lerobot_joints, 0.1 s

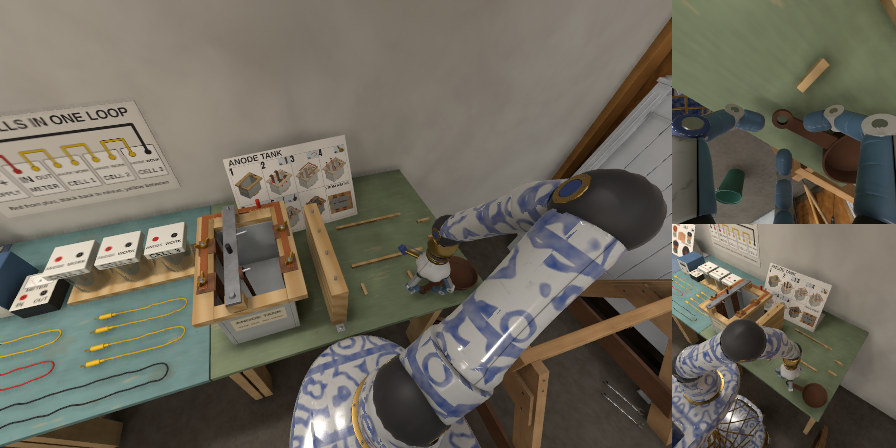R joints 77 40 41 126 -52 34 85, 334 -244 42, -1 -1 -100, 17 -98 1, 44, tips 0 -30 133, 26 15 132, -26 15 132. Torso joints 531. Base. Camera 15 129 774, 64 -19 -74, -29 -96 0
{"j1.pos": 76.6, "j2.pos": 40.0, "j3.pos": 41.4, "j4.pos": 125.6, "j5.pos": -52.2, "j6.pos": 33.6, "j7.pos": 84.5, "grip.pos": 31, "thumb_x.pos": 0.0, "thumb_y.pos": -29.7, "thumb_z.pos": 132.7, "index_x.pos": 26.0, "index_y.pos": 14.9, "index_z.pos": 132.2, "middle_x.pos": -26.2, "middle_y.pos": 15.2, "middle_z.pos": 132.4, "t1.pos": 531.3, "forward.pos": 0.0, "left.pos": 0.0, "turn_left.pos": 0.0}

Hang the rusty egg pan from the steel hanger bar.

{"j1.pos": 74.3, "j2.pos": 42.5, "j3.pos": 38.0, "j4.pos": 125.3, "j5.pos": -55.1, "j6.pos": 30.9, "j7.pos": 86.1, "grip.pos": 31, "thumb_x.pos": 0.0, "thumb_y.pos": -29.7, "thumb_z.pos": 132.6, "index_x.pos": 26.1, "index_y.pos": 14.9, "index_z.pos": 132.2, "middle_x.pos": -26.3, "middle_y.pos": 15.3, "middle_z.pos": 132.3, "t1.pos": 531.3, "forward.pos": 0.2, "left.pos": 0.1, "turn_left.pos": 0.0}
